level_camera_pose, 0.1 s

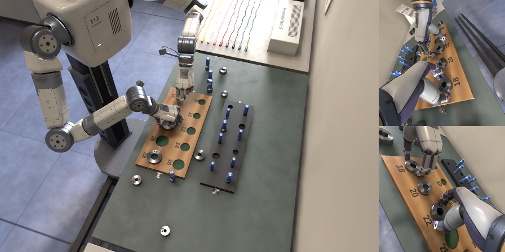R -88 974 700, 1 100 -2, 98 0 21, 51, tips 15 12 124, 24 78 125, 6 79 125, -10 42 56, -22 42 51. L -38 974 856, -1 100 0, 9 0 100, 43, tips 15 -18 124, 24 -76 126, 7 -75 125, -10 -43 56, -22 -42 51. Camera 1009, 0 82 58, 100 0 0
R478744425501600498598500521051t500500500i500500500m500500500r500500500l500500500 L490744464499600500509500600043t500500500i500500500m500500500r500500500l500500500

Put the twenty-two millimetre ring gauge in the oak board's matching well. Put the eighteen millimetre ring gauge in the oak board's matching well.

R478743425500600498598500521079t500486500i499517500m500513500r500499504l500498503 L490742464499600499509501600068t500515500i499487500m500488500r500501504l501503503
